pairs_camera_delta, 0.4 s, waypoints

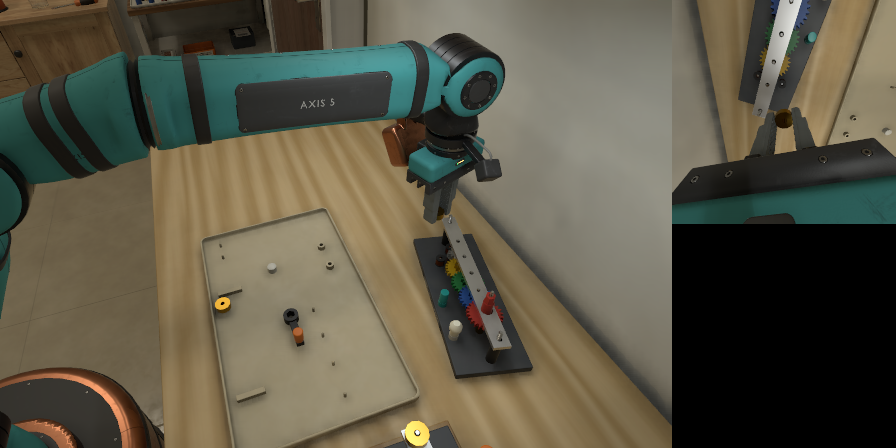R 163 -22 688, 4 73 68, -79 44 -43, 22. Camera 1381, -4 -73 -69

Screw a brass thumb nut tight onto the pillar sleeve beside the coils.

position x=+31 y=-6 z=+30 rotation rx=+0.0 ry=-1.9 rz=-2.1 grip=-22
